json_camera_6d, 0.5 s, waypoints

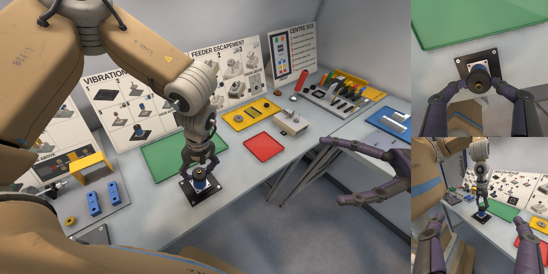R 260 58 337, -93 0 36, 27 -67 69, 126, tips 0 -74 146, 0 74 147. L -18 115 529, 0 68 73, 93 -26 24, 40, tips 0 28 145, 0 -29 146. Base. Camera 549, 0 -68 -73
{"right": {"position": [0.260, 0.058, 0.337], "rotation": [-0.238, -0.739, -0.630, 0.267, -0.674, 0.689], "gripper": 0.126, "thumb": [0.000, -0.074, 0.146], "index": [0.000, 0.074, 0.147]}, "left": {"position": [-0.018, 0.115, 0.529], "rotation": [-0.355, -0.686, 0.635, 0.935, -0.262, 0.239], "gripper": 0.040, "thumb": [0.000, 0.028, 0.145], "index": [0.000, -0.029, 0.146]}, "base": [0.000, 0.000, 0.000]}

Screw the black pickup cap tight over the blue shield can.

{"right": {"position": [0.260, 0.058, 0.337], "rotation": [-0.240, -0.738, -0.631, 0.267, -0.675, 0.688], "gripper": 0.126, "thumb": [0.000, -0.074, 0.146], "index": [0.000, 0.074, 0.147]}, "left": {"position": [-0.018, 0.115, 0.529], "rotation": [0.660, -0.553, 0.508, 0.751, 0.482, -0.451], "gripper": 0.024, "thumb": [0.000, 0.001, 0.136], "index": [0.000, 0.010, 0.129]}, "base": [0.000, 0.000, 0.000]}
